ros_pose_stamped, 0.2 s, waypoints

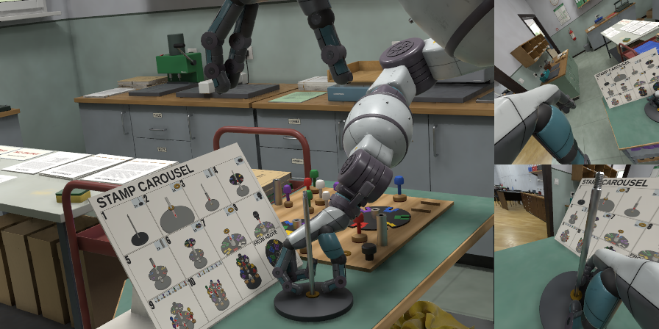R 617 240 20, -10 40 -91, 97 25 0, 20, tips 24 28 134, 26 83 136, 9 54 87. L 511 606 488, 0 0 -100, -100 0 0, 119, tips 21 14 152, 30 -130 154, 6 -130 154. Base. Camera 242 1377 590, 38 -89 -25, -93 -36 -10
right_pose: {position: {x: 0.6173, y: 0.2404, z: 0.0202}, orientation: {x: -0.597, y: -0.774, z: -0.128, w: 0.166}}
right_gripper: {position: 0.0202}
right_thumb: {thumb_x: 0.0244, thumb_y: 0.0280, thumb_z: 0.1338}
right_index: {index_x: 0.0258, index_y: 0.0830, index_z: 0.1359}
right_middle: {middle_x: 0.0089, middle_y: 0.0542, middle_z: 0.0871}
left_pose: {position: {x: 0.5111, y: 0.6058, z: 0.4884}, orientation: {x: 0.707, y: -0.707, z: -0.001, w: 0.001}}
left_gripper: {position: 0.1190}
left_thumb: {thumb_x: 0.0214, thumb_y: 0.0135, thumb_z: 0.1519}
left_index: {index_x: 0.0299, index_y: -0.1296, index_z: 0.1536}
left_middle: {middle_x: 0.0058, middle_y: -0.1301, middle_z: 0.1545}
base: {forward: 0.0000, left: 0.0000, turn_left: 0.000}

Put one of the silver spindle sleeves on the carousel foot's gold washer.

right_pose: {position: {x: 0.6249, y: 0.2108, z: 0.0382}, orientation: {x: -0.597, y: -0.774, z: -0.128, w: 0.166}}
right_gripper: {position: 0.0240}
right_thumb: {thumb_x: 0.0244, thumb_y: 0.0270, thumb_z: 0.1328}
right_index: {index_x: 0.0255, index_y: 0.0877, index_z: 0.1351}
right_middle: {middle_x: 0.0089, middle_y: 0.0542, middle_z: 0.0921}
left_pose: {position: {x: 0.5110, y: 0.6052, z: 0.4887}, orientation: {x: 0.707, y: -0.707, z: -0.001, w: 0.001}}
base: {forward: -0.0001, left: 0.0000, turn_left: 0.000}
